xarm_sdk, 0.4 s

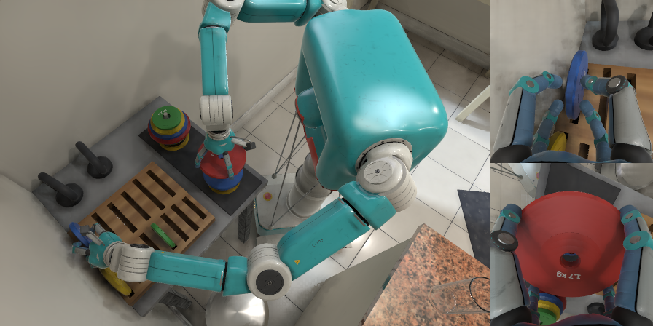R 388 67 908, 0 0 -100, 95 31 0, 126, tips 0 -75 121, 74 0 122, 0 74 122, -76 0 121. L 752 274 873, 75 -40 -53, -13 -87 47, 35, tips 0 24 123, 24 0 123, 0 -24 123, -24 0 123. Base. Camera 382 499 1670, -7 -47 -88, -99 11 2
right.set_servo_cartesian([387.8, 66.9, 907.8, -179.8, -0.1, 107.8])
right.set_gripper_position(850)
right.move_thumb(0.0, -75.4, 121.3)
right.move_index(73.9, 0.0, 122.0)
right.move_middle(0.0, 73.9, 121.6)
right.move_ring(-75.6, 0.0, 121.2)
left.set_servo_cartesian([751.9, 274.3, 872.8, 138.2, -44.7, 23.7])
left.set_gripper_position(236)
left.move_thumb(0.0, 24.1, 123.1)
left.move_index(24.0, 0.0, 123.0)
left.move_middle(0.0, -24.2, 123.0)
left.move_ring(-24.4, 0.0, 122.9)
base.move(0.0, 0.0, 0.0)

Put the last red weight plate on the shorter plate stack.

right.set_servo_cartesian([388.1, 67.8, 899.4, -179.9, 0.0, 107.8])
right.set_gripper_position(818)
right.move_thumb(0.0, -46.1, 127.0)
right.move_index(27.4, 0.0, 126.7)
right.move_middle(0.0, 30.1, 126.5)
right.move_ring(-27.9, -3.0, 126.0)
left.set_servo_cartesian([759.0, 272.8, 869.0, 138.2, -44.7, 23.7])
left.set_gripper_position(273)
left.move_thumb(0.0, 27.1, 123.1)
left.move_index(27.0, 0.0, 123.0)
left.move_middle(0.0, -27.2, 123.0)
left.move_ring(-27.4, 0.0, 122.9)
